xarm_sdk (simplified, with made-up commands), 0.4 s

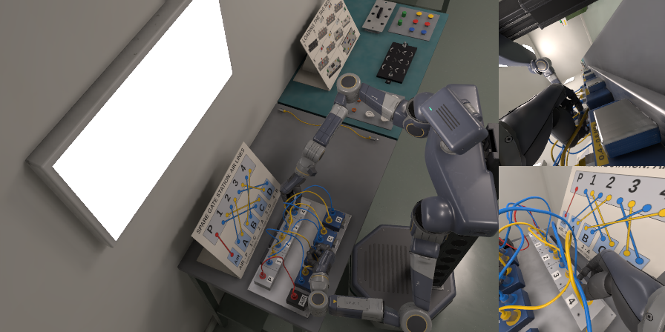R 525 63 76, -20 54 -82, 96 28 -5, 0, tips 15 37 125, 16 57 126, 7 44 67, -10 42 60, -22 40 54. L 439 214 72, 58 -77 -27, 78 62 -8, 0, tips 16 -36 106, 19 -56 109, 6 -45 63, -10 -43 56, -22 -42 50. Base. Camera 416 885 1633, 16 -53 -83, -98 -14 -11
right.set_servo_cartesian([524.7, 62.6, 76.2, -176.7, -35.0, 104.2])
right.set_gripper_position(0)
right.move_thumb(15.1, 36.6, 125.0)
right.move_index(16.4, 57.0, 125.5)
right.move_middle(6.8, 43.5, 67.0)
right.move_ring(-10.0, 42.0, 59.6)
right.move_little(-21.7, 40.1, 54.0)
left.set_servo_cartesian([438.9, 214.1, 71.8, -164.3, 73.9, 143.6])
left.set_gripper_position(0)
left.move_thumb(16.4, -36.4, 106.3)
left.move_index(19.3, -55.8, 108.9)
left.move_middle(6.4, -44.8, 62.8)
left.move_ring(-10.3, -42.9, 55.6)
left.move_little(-21.9, -42.2, 50.4)
base.move(0.0, 0.0, 0.0)

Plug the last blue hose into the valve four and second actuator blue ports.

right.set_servo_cartesian([524.8, 63.6, 78.1, -176.9, -35.1, 104.3])
right.move_thumb(16.4, 51.9, 119.7)
right.move_index(17.9, 42.8, 120.6)
right.move_middle(6.8, 44.7, 64.8)
right.move_ring(-10.0, 42.0, 57.6)
right.move_little(-21.8, 41.4, 51.8)
left.set_servo_cartesian([438.1, 214.0, 73.4, -164.5, 74.1, 143.4])
left.move_thumb(18.8, -46.3, 101.4)
left.move_index(21.3, -44.6, 102.8)
left.move_ring(-10.8, -43.3, 56.2)
left.move_little(-22.2, -42.1, 50.2)
